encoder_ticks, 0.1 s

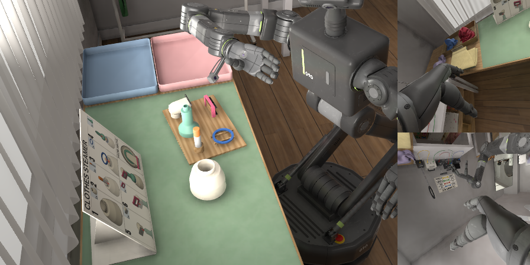R joints 112 34 -80 109 -2 8 -15, 462 105 488, 55 68 48, -59 72 -35, 96, tips 15 -12 123, 21 106 124, 4 106 125, -13 107 122, -28 104 102. L joints 11 73 52 112 83 -110 9, 338 501 281, 0 0 -100, -100 0 0, 96, tips 15 12 123, 21 -106 124, 4 -106 125, -13 -107 122, -28 -104 102. Torso joints 193. Base. Camera 1044 879 1192, -34 -64 -68, -83 54 -9
3325,2436,1134,3289,2027,2135,1874,96,15,-12,123,21,106,124,4,106,125,-13,107,122,-28,104,102,2169,2881,2644,3327,2993,795,2155,96,15,12,123,21,-106,124,4,-106,125,-13,-107,122,-28,-104,102,193,0,0,2048

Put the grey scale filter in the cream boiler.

3315,2487,1113,3308,2196,1959,2019,96,15,-12,123,21,106,124,4,106,125,-13,107,122,-28,104,102,2170,2881,2644,3327,2993,795,2155,96,15,12,123,21,-106,124,4,-106,125,-13,-107,122,-28,-104,102,193,0,0,2048
